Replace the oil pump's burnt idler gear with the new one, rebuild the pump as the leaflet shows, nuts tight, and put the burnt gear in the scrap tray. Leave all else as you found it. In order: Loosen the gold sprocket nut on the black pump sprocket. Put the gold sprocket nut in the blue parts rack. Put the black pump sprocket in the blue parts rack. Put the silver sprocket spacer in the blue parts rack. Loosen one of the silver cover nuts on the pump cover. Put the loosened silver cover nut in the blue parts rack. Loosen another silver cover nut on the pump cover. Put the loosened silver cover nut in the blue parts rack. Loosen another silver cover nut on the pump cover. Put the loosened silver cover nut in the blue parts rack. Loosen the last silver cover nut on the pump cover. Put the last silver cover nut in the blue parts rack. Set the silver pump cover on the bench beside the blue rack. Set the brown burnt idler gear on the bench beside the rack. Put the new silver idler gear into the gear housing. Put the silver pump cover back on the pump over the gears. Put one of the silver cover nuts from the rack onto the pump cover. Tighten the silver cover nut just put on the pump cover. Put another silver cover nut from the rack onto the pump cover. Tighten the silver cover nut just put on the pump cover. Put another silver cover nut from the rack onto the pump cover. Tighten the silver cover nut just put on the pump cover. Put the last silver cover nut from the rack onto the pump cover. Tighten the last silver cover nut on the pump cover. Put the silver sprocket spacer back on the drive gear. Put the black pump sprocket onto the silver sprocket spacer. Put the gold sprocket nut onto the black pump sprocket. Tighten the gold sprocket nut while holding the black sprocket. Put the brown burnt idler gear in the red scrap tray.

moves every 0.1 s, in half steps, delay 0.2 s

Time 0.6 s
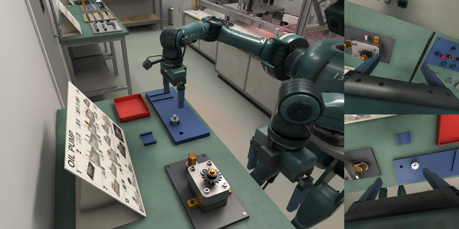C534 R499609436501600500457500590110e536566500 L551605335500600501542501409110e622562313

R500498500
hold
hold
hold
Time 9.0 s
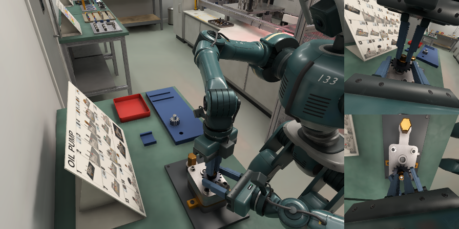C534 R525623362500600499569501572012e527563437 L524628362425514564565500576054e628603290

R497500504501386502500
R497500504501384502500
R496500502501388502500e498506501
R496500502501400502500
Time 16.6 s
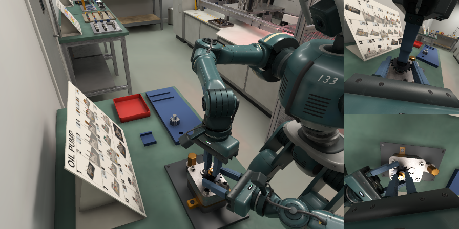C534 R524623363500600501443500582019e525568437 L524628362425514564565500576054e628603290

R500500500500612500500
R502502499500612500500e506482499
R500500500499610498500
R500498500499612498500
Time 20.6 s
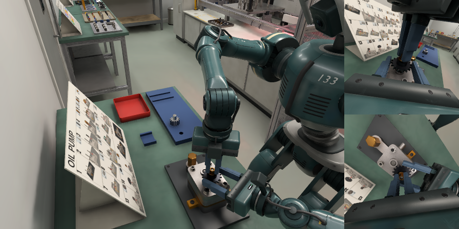C534 R525623363500600500600500492012e528560437 L524628362425514564565500576054e628603290

R499500503501384502500
R499500503501384502500
R499500503501384502500e498506501
R499500503501384502500
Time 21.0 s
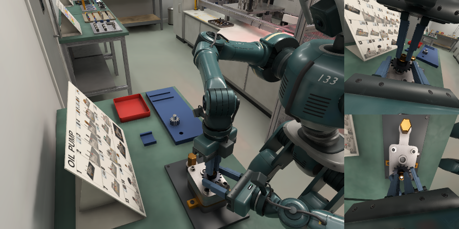C534 R525623362500600500569500572012e526564437 L524628362425514565565500576054e628603290

R499500503501384502500
R499500503501384502500
R499500503501388502500
R499500503503398501500
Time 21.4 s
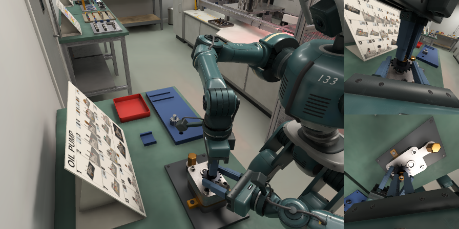C534 R525623362500600499486501599012e526566437 L524628362425514565565500576054e628603290

R499500503503416501510
R499500503501452502507
R501500502500484500500
hold
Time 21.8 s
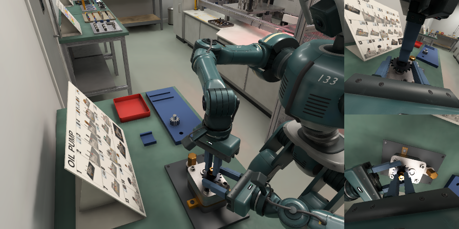C534 R524623363500600500421500562018e525569437 L524628362425514564565500576054e628603290

hold
hold
hold
R500500500500548500500
R500500500500596500500
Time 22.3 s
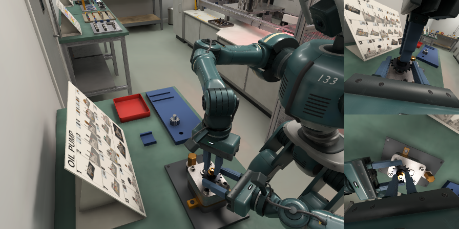C534 R525623363500600500417500556019e525569437 L524628362425514564565500576054e628603290

R500500500500610500500
R500500500499612498500e504484498
R499500498499612498500
R500500500499614498500
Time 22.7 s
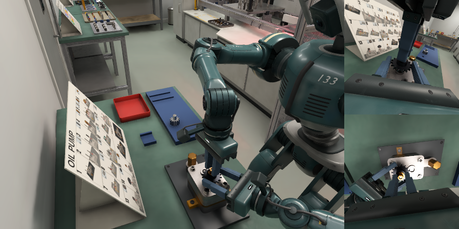C534 R525623363500600500461500592019e525568437 L524628362425514564565500576054e628603290

R500500500499612498500
R500500500502612499500e508482498
R500500500502612499500
R502500499499612498500
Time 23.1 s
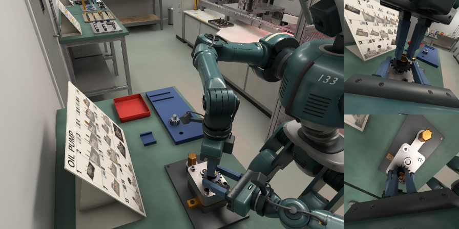C534 R524623363500600500544500590019e526565437 L524628362425514564565500576054e628603290

R500500500499612498500
R500498500500612500500
R502500499500612500500e510478497
R502500499500612500500
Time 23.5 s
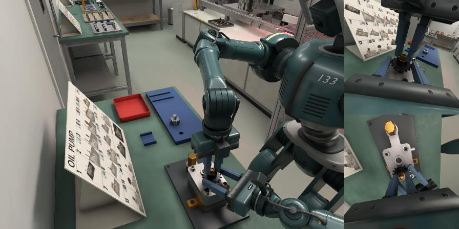C534 R524623363500600500599500513019e528561437 L524628362425514564565500576054e628603290

R500500500499612498500
R500500500499612498500
R500500500500612500500e513478495
R500498500502610499500
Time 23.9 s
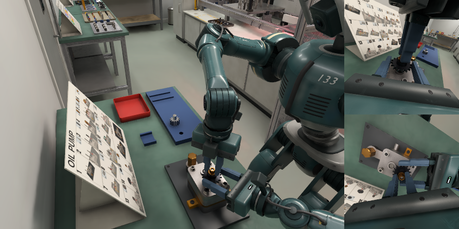C534 R525623363500600500581500442019e529557436 L524628362425514564565500576054e628603290

R500500500499612498500
R500500500499612498500
R502500499502612499500e522474490
R502500499500610500500
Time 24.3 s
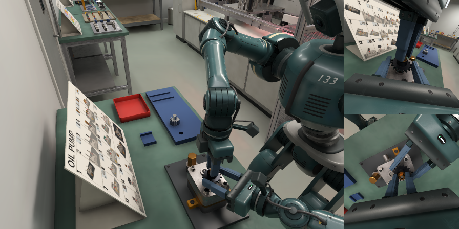C534 R524623363500600500508500400019e532553435 L524628362425514564565500576054e628603290

R500500500500610500500
R498500501499606498500
R500500500499570498500
R502500499500530500487
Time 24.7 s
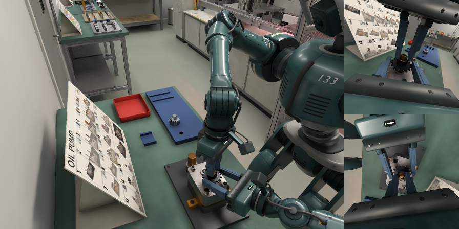C534 R525623363500600500430500429019e536547433 L524628362425514564565500576054e628603290

R500500500500510500500
hold
hold
R500500500502492499500
